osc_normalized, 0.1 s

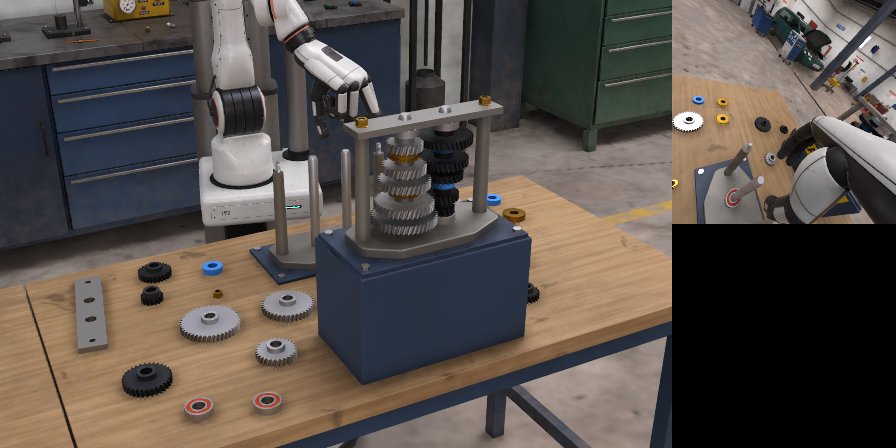R 467 197 1076, 0 0 -100, 55 84 0, 64, tips 22 23 177, 34 109 178, 9 108 178, -14 57 94, -30 55 84. Base. Camera 2159 -73 1676, -90 13 -43, 16 99 -2

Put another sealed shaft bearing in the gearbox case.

[0.126, -0.033, 0.014, -0.002, 0.000, 0.015, 0.06, 0.000, 0.000, 0.000, 0.000, 0.000, 0.000, 0.000, 0.000, 0.000, 0.000, 0.000, 0.000, 0.000, 0.000, 0.000, 0.000, 0.000, 0.000]
